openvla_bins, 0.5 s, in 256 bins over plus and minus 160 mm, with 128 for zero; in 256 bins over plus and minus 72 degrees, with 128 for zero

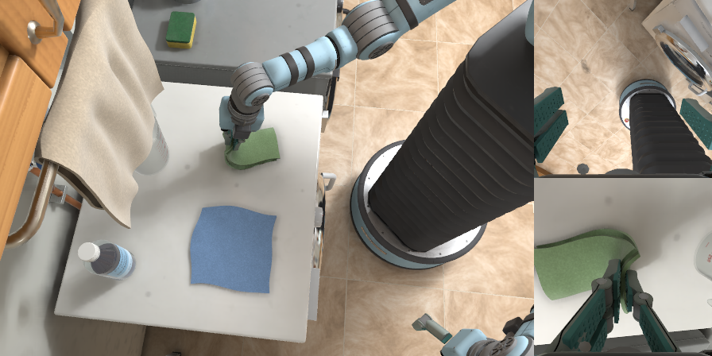R -79 -89 964, -23 33 91, -97 -2 -23, 4. L 294 294 694, 1 33 95, -63 -73 26, 120. Camera 963, -1 -33 -95

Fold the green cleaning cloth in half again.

174 121 139 122 85 126 3 128 128 128 128 128 128 255
